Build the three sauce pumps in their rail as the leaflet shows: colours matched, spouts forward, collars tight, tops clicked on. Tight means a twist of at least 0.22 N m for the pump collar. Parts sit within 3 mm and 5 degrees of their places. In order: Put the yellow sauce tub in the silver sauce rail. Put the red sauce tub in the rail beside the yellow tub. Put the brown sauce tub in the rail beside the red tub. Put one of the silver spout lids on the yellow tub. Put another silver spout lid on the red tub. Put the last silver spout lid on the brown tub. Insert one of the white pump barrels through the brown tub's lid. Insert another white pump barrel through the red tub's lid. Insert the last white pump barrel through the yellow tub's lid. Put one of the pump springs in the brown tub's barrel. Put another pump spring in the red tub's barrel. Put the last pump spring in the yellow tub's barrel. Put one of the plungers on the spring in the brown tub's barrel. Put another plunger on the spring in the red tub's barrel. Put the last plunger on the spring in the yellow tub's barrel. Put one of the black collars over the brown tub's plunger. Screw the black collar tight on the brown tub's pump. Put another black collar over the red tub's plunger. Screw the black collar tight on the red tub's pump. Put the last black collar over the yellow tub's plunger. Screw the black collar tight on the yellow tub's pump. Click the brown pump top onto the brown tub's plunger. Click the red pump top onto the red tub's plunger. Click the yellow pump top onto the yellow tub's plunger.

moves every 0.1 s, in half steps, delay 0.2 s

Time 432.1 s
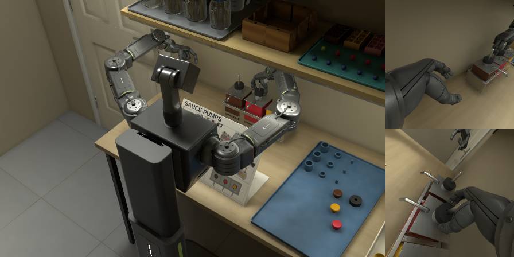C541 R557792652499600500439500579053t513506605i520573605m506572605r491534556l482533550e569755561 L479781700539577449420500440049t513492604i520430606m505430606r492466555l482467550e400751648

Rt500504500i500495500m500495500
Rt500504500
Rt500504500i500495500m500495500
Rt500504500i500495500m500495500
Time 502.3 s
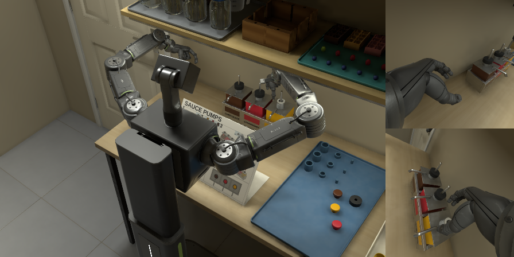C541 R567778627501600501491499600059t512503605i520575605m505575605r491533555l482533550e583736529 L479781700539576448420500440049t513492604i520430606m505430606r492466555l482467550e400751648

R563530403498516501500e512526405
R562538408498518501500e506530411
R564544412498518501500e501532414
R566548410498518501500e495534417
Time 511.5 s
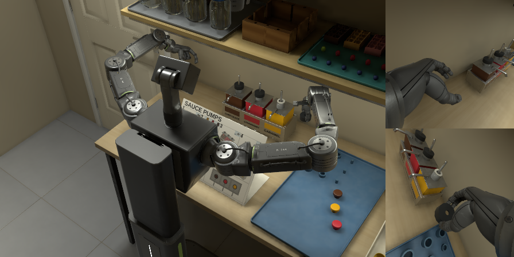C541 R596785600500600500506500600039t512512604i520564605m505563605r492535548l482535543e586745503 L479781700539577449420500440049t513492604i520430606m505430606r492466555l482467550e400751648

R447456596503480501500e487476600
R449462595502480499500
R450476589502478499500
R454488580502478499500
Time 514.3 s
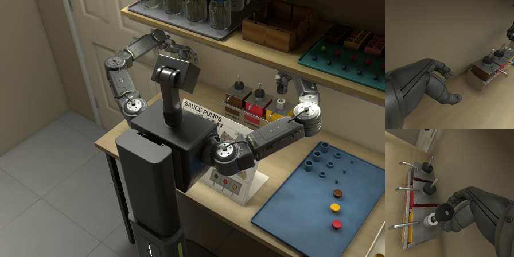C541 R578777635500600501480499598039t512512604i520564605m505563605r492535548l482535543e581740537 L479781700539577449420500440049t513492604i520430606m505430606r492466555l482467550e400751648

R501512497
R500512496e499502503
R500514496e499502503
R498512497502498499500
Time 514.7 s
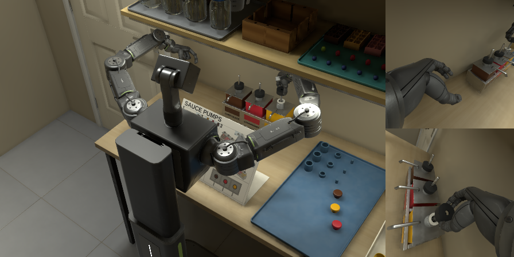C541 R578779635499600502480498598039t512512604i520564605m505563605r492535548l482535543e581741538 L479781700539577449420500440049t513492604i520430606m505430606r492466555l482467550e400751648

R498514497500496500500
R499514498500492500500
R501514497500486500500
R501514497500480500500
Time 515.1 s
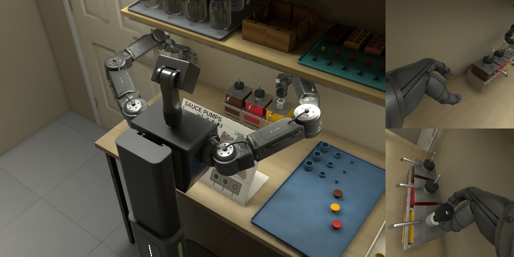C541 R578782635500600502478498598039t512512604i520564605m505563605r492535548l482535543e582742537 L479781700539577449420500440049t513492604i520430606m505430606r492466555l482467550e400751648

R500512496501478502500
R500512496503476501500
R500512496502476499500
R501512497500476500500t502516497i498491498r500501499
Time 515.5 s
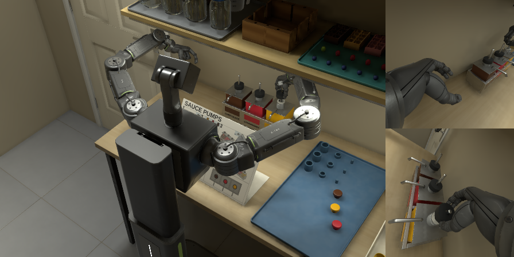C541 R578784635499600502468498595039t512512604i520564605m505563605r492535548l482535543e581745539 L479781700539577449420500440049t513492604i520430606m505430606r492466555l482467550e400751648

R501512497500476500500
R501512497500476500500
R500514496500476500500
R500514496500480500500
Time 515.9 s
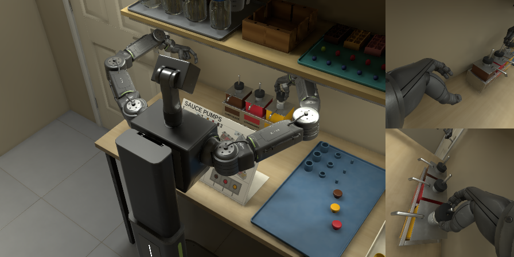C541 R578787635499600502455498589039t513512604i519564605m505563605r492536547l482535543e581748541 L479781700539577449420500440049t513492604i520430606m505430606r492466555l482467550e400751648

R501514495500486500500
R500512496
hold
hold
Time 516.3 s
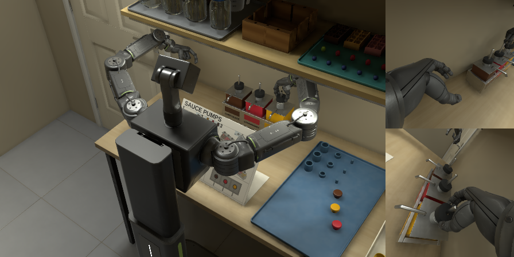C541 R579789635499600502445498584039t513512604i519564605m505563605r492536547l482535543e580750543 L479781700539577449420500440049t513492604i520430606m505430606r492466555l482467550e400751648

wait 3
R499498498501500497500
Rt500516498
R496498498
R498502497
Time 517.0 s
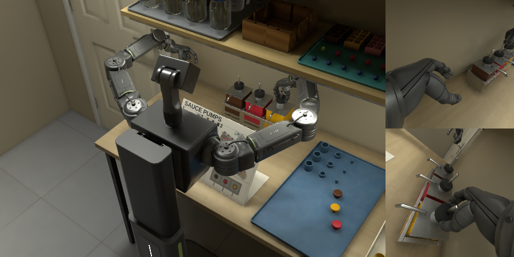C541 R579790635499600502445498583039t513512604i519564605m505563605r492536547l482535543e580751543 L479781700539577449420500440049t513492604i520430606m505430606r492466555l482467550e400751648

R498506497
R500508496
R500508496
R500508496e498498501
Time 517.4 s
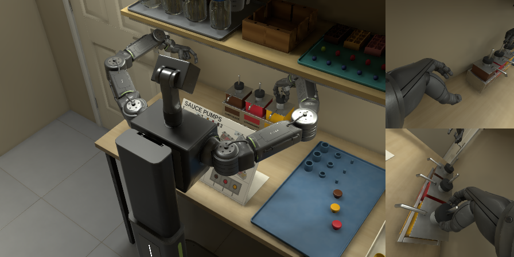C541 R578790635500600502445499583039t512512604i519563605m505563605r492536547l482535543e580751543 L479781700539576449420500440049t513492604i520430606m505430606r492466555l482467550e400751648

R498508497
R498506497
R500508496
R501498497
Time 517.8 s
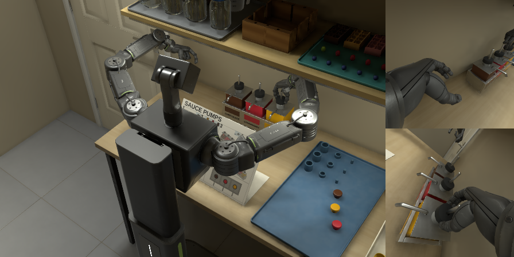C541 R578792635500600502445499583039t512512604i519563605m505563605r492536547l482535543e580751543 L479781700539577449420500440049t513492604i520430606m505430606r492466555l482467550e400751648

hold
hold
hold
hold
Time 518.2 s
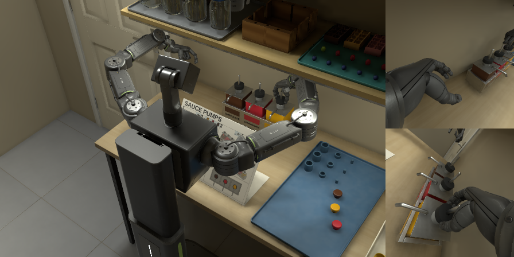C541 R578792635500600502445499583039t512512604i519563605m505563605r492536547l482535543e580751543 L479781700539576448420500440049t513492604i520430606m505430606r492466555l482467550e400751648

hold
R500500496502512499500
R500500496502534499500
R500502496500554500500
R500502496501566502500
R498500497501570502500
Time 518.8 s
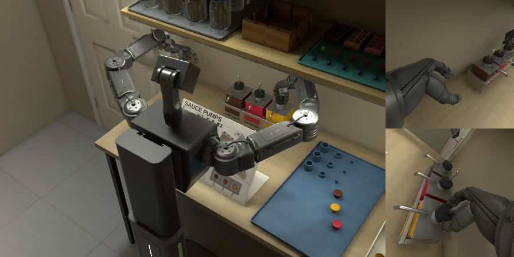C541 R578792635501600502454499589039t511512604i519563605m505563605r492536547l482535543e581750541 L479781700539576448420500440049t513492604i520430606m505430606r492466555l482467550e400751648

R498500497502572503500
R498502497502572503500
R498502497501572502500t504516498i500492499
R498500497501570502500
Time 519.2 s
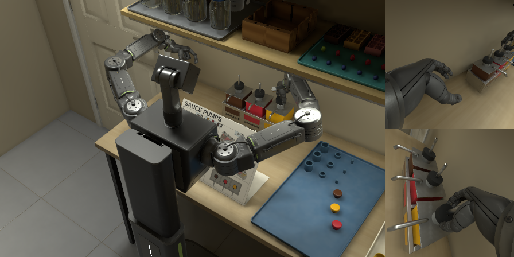C541 R578792635500600502493499600039t510512604i519563605m505563605r492536547l482535543e582745537 L479781700539576448420500440049t513492604i520430606m505430606r492466555l482467550e400751648

R498500497501570502500
R499500498501572502500
R499502498500572500500
R499500498500560500500t504516498
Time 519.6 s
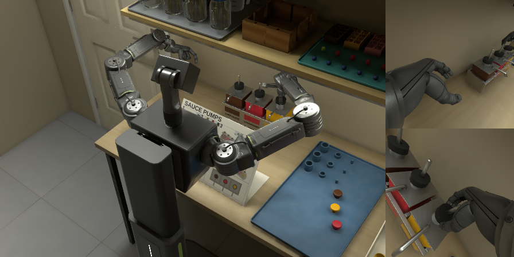C541 R578792635500600502533498594039t511512604i520563605m505563605r492536547l482535543e581739537 L479781700539577449420500440049t513492604i520430606m505430606r492466555l482467550e400751648

hold
R499500498500518500500
hold
hold
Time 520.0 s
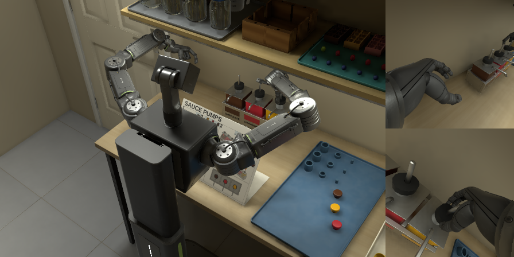C541 R578792635500600502560498580039t511512604i520563605m505563605r492536547l482535543e579737540 L479781700539577449420500440049t513492604i520430606m505430606r492466555l482467550e400751648

Rt505517498i498491499m500493499
R501502497t504513498i499494499m500495499
Rt501504500i500498500m500498500
Rt499500500i501500500m500501500
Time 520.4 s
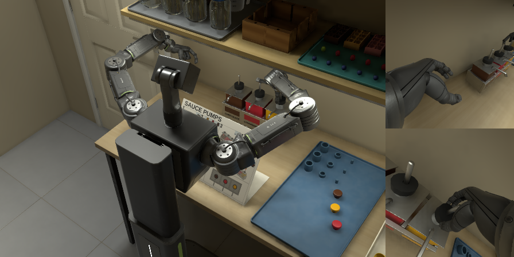C541 R578792635500600502562498579039t512512605i520563605m505563605r492536547l482535543e579737541 L479781700539577449420500440049t513492604i520430606m505430606r492466555l482467550e400751648

Rt499499500i500501500m500502500
Rt500498500i500502500m500502500
R499500498t500498500i500503500m500502500
Rt500495500i500507500m500506500r500499501l500499501
Rt501496500m500507500l500500502
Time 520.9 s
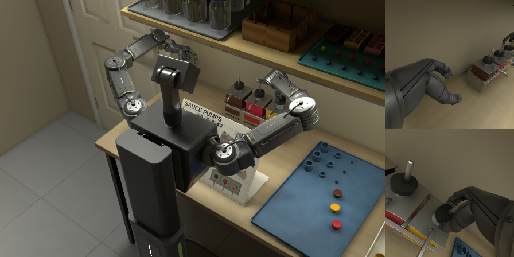C541 R578792635500600502562498579043t511509605i520565605m505565605r492536547l482535543e579737541 L479781700539577449420500440049t513492604i520430606m505430606r492466555l482467550e400751648

Rt501498500r500498505l500499503
Rt501500500r500499504
R501498497500494500500l501498504
R501500497499464498500r500500502
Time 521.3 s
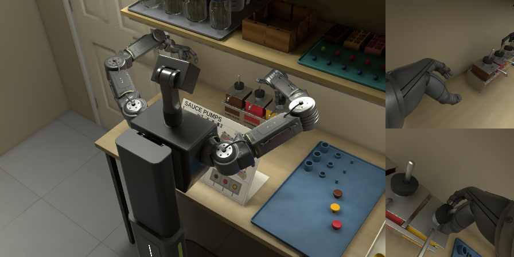C541 R578792635500600502562498579054t512505605i520571605m505571605r492535549l481535545e579737541 L479781700539576449420500440049t513492604i520430606m505430606r492466555l482467550e400751648

R501500497499432498500e514516476
R504500495499408498500r500500502l500500502
R505498497499398498500
R505496497500394500500r500500502
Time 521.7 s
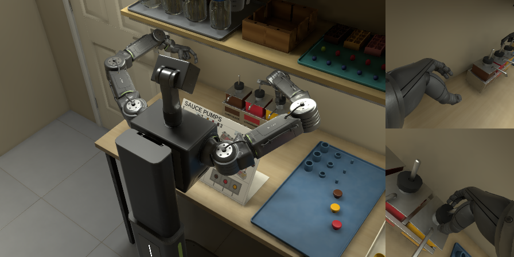C541 R578792635500600501548499588054t512506605i520572605m505572605r492534553l482533549e580738539 L479781700539576448420500440049t513492604i520430606m505430606r492466555l482467550e400751648

R503498498500394500500
R502498499500394500500
R502500499501398502500r500500501
R499500498501426502500
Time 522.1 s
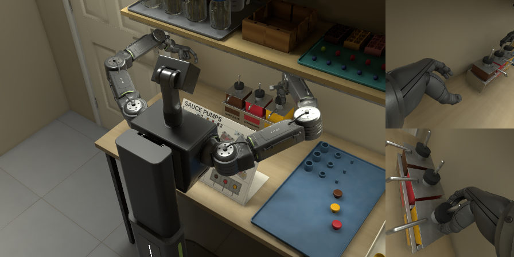C541 R579792635501600499490501600054t512506605i520572605m505572605r492534555l482533550e582745537 L479781700539577449420500440049t513492604i520430606m505430606r492466555l482467550e400751648

hold
hold
hold
R500498496
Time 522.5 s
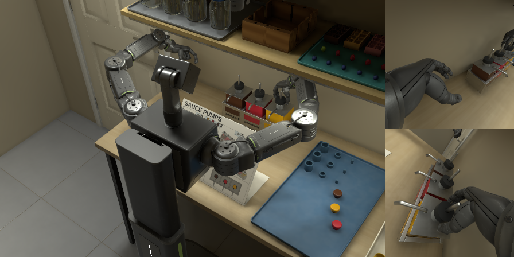C541 R579792635500600500447500585054t512506605i520572605m505572605r492534556l482533550e580752544 L479781700539577449420500440049t513492604i520430606m505430606r492466555l482467550e400751648

hold
Rt500505500i500495500m500495500
hold
Ri500495500m500495500
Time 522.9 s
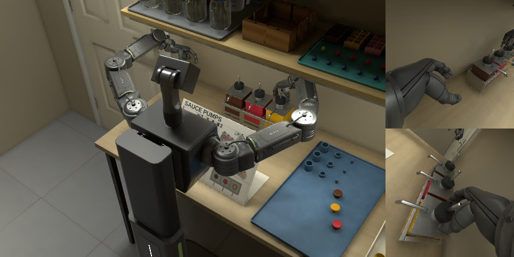C541 R579792635500600500446501584054t512506605i520572605m505572605r492534556l482533550e580752544 L479781700539577449420500440049t513492604i520430606m505430606r492466555l482467550e400751648

Rt500504500i500495500m500495500
Rt500504500i500495500m500495500
Rt500504500i499500500m500495500
Rt500499500m501495500
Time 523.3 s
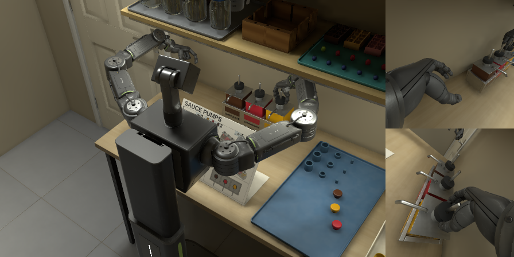C541 R579792635500600500446501584042t512511605i520566606m505565605r492534556l482533550e580752544 L479781700539576448420500440049t513492604i520430606m505430606r492466555l482467550e400751648

Rt500502500i499497500m500499500
Rt501508499i500493499m500497499r500500499l500500499
Rt501515498i500492499m500495498r500500497l500500498
R500498496500518500500t501512498i500494499m500496498l501500498e503488489
R499496494500554500500m500496499l501500498e511472468
R498494492500588500500t501510499r500500498l501500498e512454458
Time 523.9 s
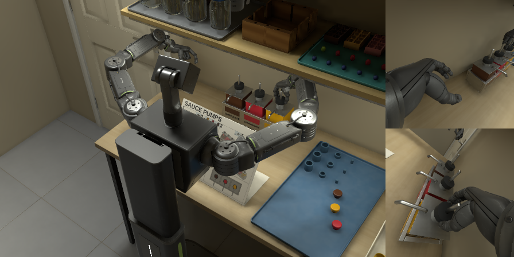C541 R579792635500600500446501584039t512512605i520565605m505562605r492534554l482533549e580752544 L479781700539576448420500440049t513492604i520430606m505430606r492466555l482467550e400751648

R496492493502606499500t502511499i499494499r500500498e507440464
R494492494503612501500t503512498i499493499m500494498r500500498l500500498e496436481
R495494496504612500500t503514498i499492499r500500498l500500498e486436504
R496496498503614498500t503515498m500493498r500500498
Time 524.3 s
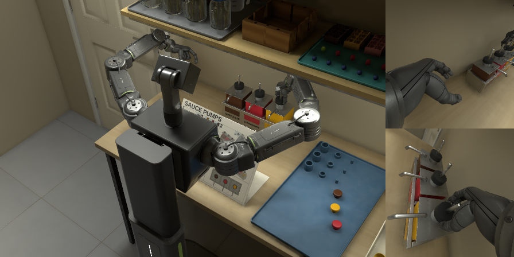C541 R579792635501600498484502599038t511513604i521565605m505563605r492534552l483533547e582745538 L479781700539576448420500440049t513492604i520430606m505430606r492466555l482467550e400751648

R497496499503614498500r500500498l500500498
R499494498503594498500i498491499r500501498
R499494498503560498500l500501499
R501494497501528497500
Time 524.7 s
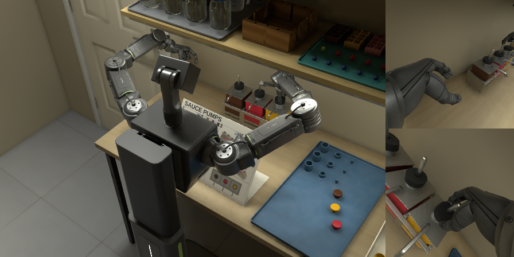C541 R578792634500600499547501588038t512513605i521565605m505562605r492534549l482533545e579736539 L479781700539577449420500440049t513492604i520430606m505430606r492466555l482467550e400751648

hold
Rt503515498m500494499r499501499l500501499
hold
Rt503511498i499494499m500496499
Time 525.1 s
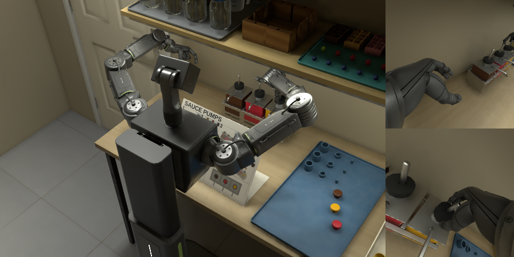C541 R578792634501600500568500573038t512513605i520565606m505562605r492535548l482534544e577734543 L479781700539576448420500440049t513492604i520430606m505430606r492466555l482467550e400751648

Rt501504500i500498500m500499500r501500500l500500501
Rt500499500i500501500m500501500r501499501
Rt500499500i500501500m500501500
Rt500498500i500502500m500502500l500499500
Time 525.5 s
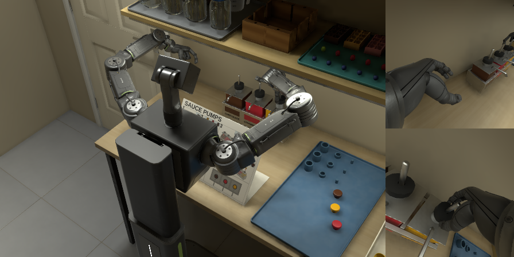C541 R578792634501600500568500573039t512512605i520566606m505563605r492535547l482535543e577734543 L479781700539576449420500440049t513492604i520430606m505430606r492466555l482467550e400751648

Rt500498500i500502500m500502500
Rt500495500i500505500m500507500r500500501l500499501
Ri500505500m500507500r499500503l501499502
Rl501499504
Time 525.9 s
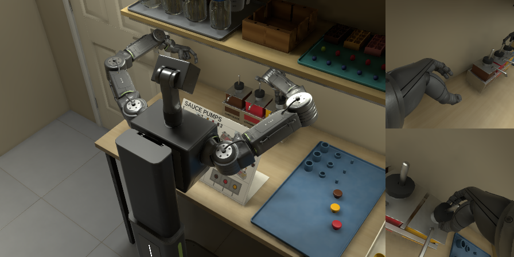C541 R578791634501600500568500573044t512510605i520568606m505565606r492534548l482534544e577734543 L479781700539576449420500440049t513492604i520430606m505430606r492466555l482467550e400751648

Rr499501504
R500500496500494500500t501500500r500500503
R500500496500462500500r500500503l500500502
R501500497499426503500e520520467
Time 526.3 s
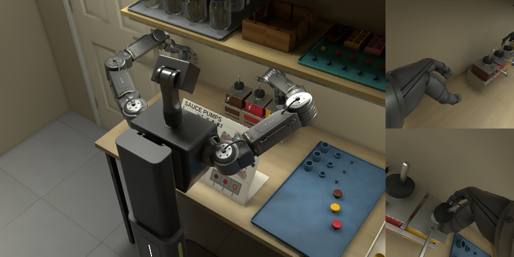C541 R578792635501600500568500573053t512506605i520572606m505572605r491535552l482533547e577734543 L479781700539576449420500440049t513492604i520430606m505430606r492466555l482467550e400751648

R501498497499400503500e525532464
R503496498501390502500r500500501l500500501e523544472
R503496498503386501500e518556487
R504498500504384502500r500499501e510566508
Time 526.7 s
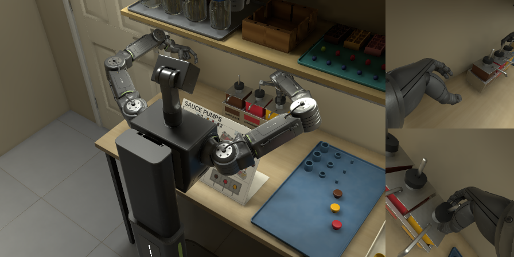C541 R578792634500600498533502594053t513506605i520572606m505572605r491534554l482533549e579736539 L479781700539576449420500440049t513492604i520430606m505430606r492466555l482467550e400751648

R503498501504384502500e498566532
R500498500504390502500e487558549
R499498498504420502500
R498498497504456502500
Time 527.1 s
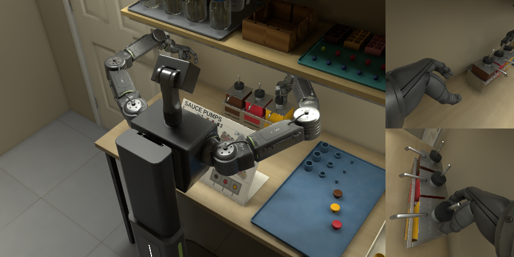C541 R579792635501600498468502595053t513506605i520572606m505572605r491534555l482533550e582746539 L479781700539577449420500440049t513492604i520430606m505430606r492466555l482467550e400750648

hold
hold
hold
hold
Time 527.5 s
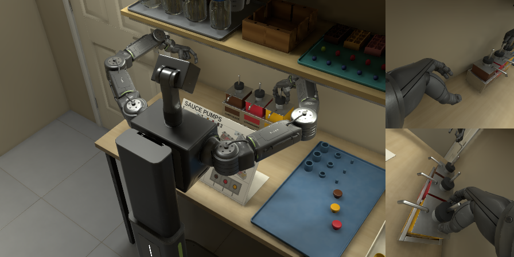C541 R578792635500600500444500583053t513506605i520572606m505572605r491533556l482533550e580751544 L479781700539577449420500440049t513492604i520430606m505430606r492466555l482467550e400751648

Rt500504500i500497500m500495500
hold
Rt500504500i500497500m500495500
Rt500504500i500496500m500499500
Rt500504500i500496500
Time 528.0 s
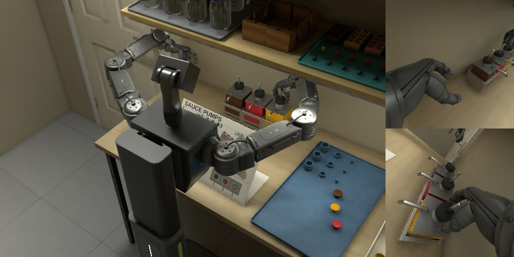C541 R578792635500600500444500583048t513509605i520570606m505569606r491533556l482533550e580751544 L479781700539576448420500440049t513492604i520430606m505430606r492466555l482467550e400751648

Rt500504500i500499500
Rt500504500i500502500
Rt500504500
R501498497500520500500t500504499i500496499m500497499
R501500497500556500500t500509498i499493499m500493498r500500498l500501498
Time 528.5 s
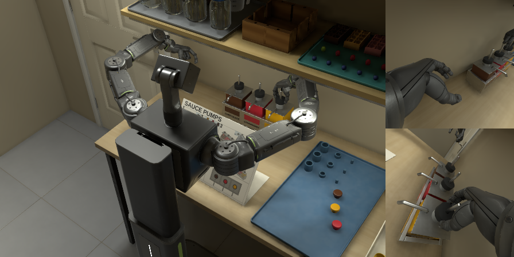C541 R578792635500600500444500583042t513514605i520569606m505568606r491533556l482533550e580751544 L479781700539576449420500440049t513492604i520430606m505430606r492466555l482467550e400751648

R499500498499590498500t501514497i499491499m500491498l501500498e510456462
R499500498500608500500r500500497l501500498e504440467
R497500499503612501500t502515497i499492499m500493499l501500498e494430485
R497500499503614501500r500500498l500500498
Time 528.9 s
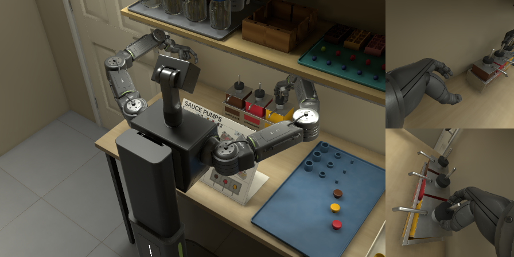C541 R579792635500600499467501594039t512515604i520567605m505566605r491534554l482533548e582748540 L479781700539576448420500440049t513492604i520430606m505430606r492466555l482467550e400751648

R497500499503614501500r500500498l500500498
R497500499502616499500r500500498l500500498
R498498501502598499500
R500498500502562499500r500500498l500501498
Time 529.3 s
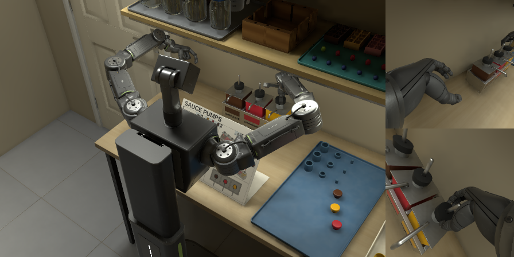C541 R578792635500600499531501595039t512514604i520566605m505565605r492533552l483533546e580736538 L479781700539577449420500440049t513492604i520430606m505430606r492466555l482467550e400750648

hold
hold
Rt504516497r500501499l500501499
hold
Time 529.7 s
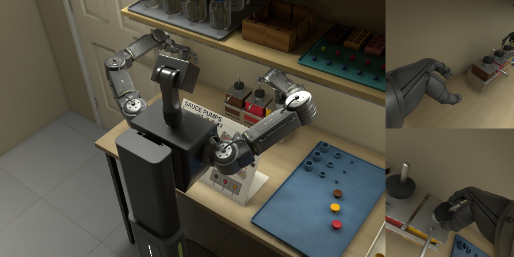C541 R578792635500600500568500573038t512515604i520566605m505565605r492533549l482534544e576733543 L479781700539576448420500440049t513492604i520430606m505430606r492466555l482467550e400750648

Rt503512498i499495500m500495499
Rt500504500i500498500m500498500
Rt499499500i500501500m500501500r500499501l500499501
Rt499499500m500501500
Rt500498500i500502500m500502500
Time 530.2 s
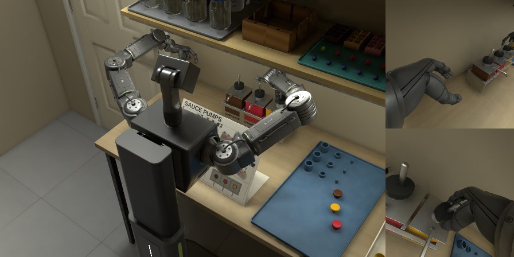C541 R578792635500600500569500573041t512513604i520568605m505566605r492534549l482534543e576733544 L479781700539577449420500440049t513492604i520430606m505430606r492466555l482467550e400750648

Rt500498500i500502500m500502500
Rt500494500i500505500m500506500r500500501
Rt501494500i500504500r500500502l501499502
Ri500502500r500501504l500499504
Rt501498500
R501500497500494500500r500501503l500500502e497496502
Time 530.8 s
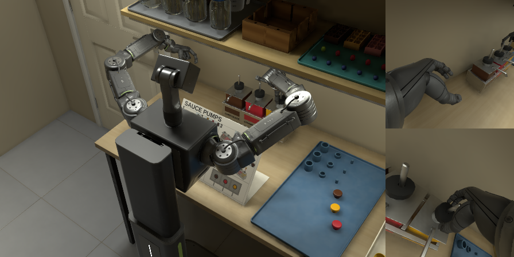C541 R578792635500600500569500573052t512507604i520573605m505572605r492533551l482533545e576733544 L479781700539576449420500440049t513492604i520430606m505430606r492466555l482467550e400750648

R501500497500464500500r500500502l500500501
R498498497500428500500r500500502l501500501
R500496496500400500500l500500501
R502496496501388502500l500500502
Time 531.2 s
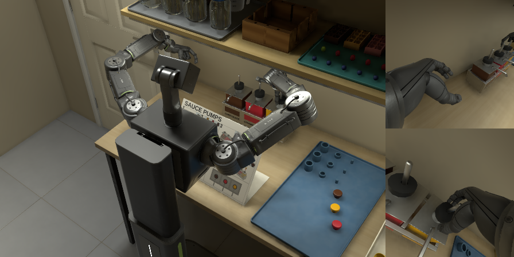C541 R578792635500600500560500580054t513506604i520573605m505572605r492534554l482533548e576732543 L479781700539576448420500440049t513492604i520430606m505430606r492466555l482467550e400751648

R503496498503386501500
R503498498503384501500
R502498499503384501500
R501500497502390503500e487556549
